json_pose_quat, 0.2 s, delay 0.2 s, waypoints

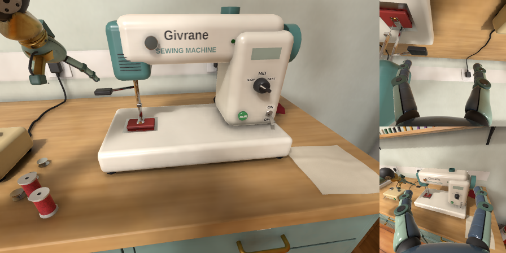R 338 8 394, 44 89 -10, 90 -44 0, 83, tips 0 -50 96, 0 49 97. L 253 461 189, 44 44 -78, -71 71 0, 83, tips 0 50 96, 0 -49 97. Camera 103 57 297, 69 52 -51, 61 -79 0
{"right": {"position": [0.338, 0.008, 0.394], "rotation": [0.352, -0.631, -0.393, -0.569], "gripper": 0.083, "thumb": [0.000, -0.050, 0.096], "index": [0.000, 0.049, 0.097]}, "left": {"position": [0.253, 0.461, 0.189], "rotation": [0.305, -0.361, 0.872, 0.128], "gripper": 0.083, "thumb": [0.000, 0.050, 0.096], "index": [0.000, -0.049, 0.097]}}

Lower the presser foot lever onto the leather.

{"right": {"position": [0.337, 0.008, 0.394], "rotation": [0.352, -0.630, -0.393, -0.569]}, "left": {"position": [0.226, 0.433, 0.197], "rotation": [0.360, -0.352, 0.851, 0.149], "thumb": [0.000, 0.051, 0.096]}}
